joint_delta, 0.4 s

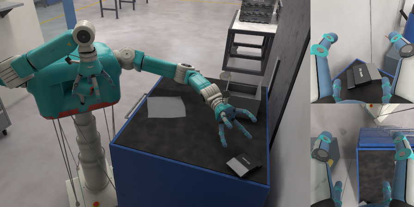R joints 115 19 -55 62 104 -115 -15, 417 25 219, 0 0 -100, 0 100 0, 126, tips 0 -73 123, 72 0 123, 0 72 123, -72 0 123. L joints 57 63 -38 71 -128 20 -27, 741 447 124, 98 -11 -14, 1 -78 63, 126, tips 0 65 123, 63 0 124, 0 -76 121, -71 0 124. Torso joints 432. Camera 1213 -86 673, -76 34 -55, 41 91 0

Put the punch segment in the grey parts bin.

R500501500501500500500500 L630392447326467639482499t500499500i502500499m500498499r492500496
